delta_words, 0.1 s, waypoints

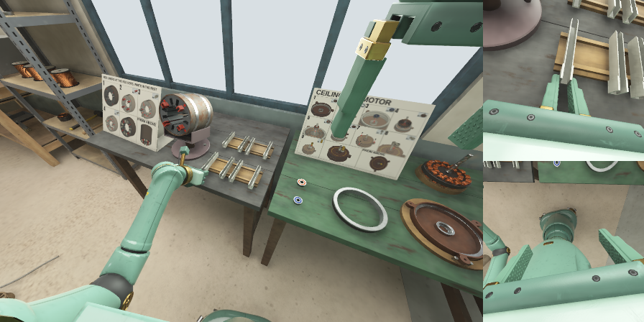R 167 93 141, 0 100 0, 99 0 -16, 110. L -161 511 450, 30 67 68, 92 0 -40, 15. Base. Camera 530, 0 70 71, 100 0 0

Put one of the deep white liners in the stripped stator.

R right 0 L left 10 up 30 near 10 tipaway 0 close 15 B500500500
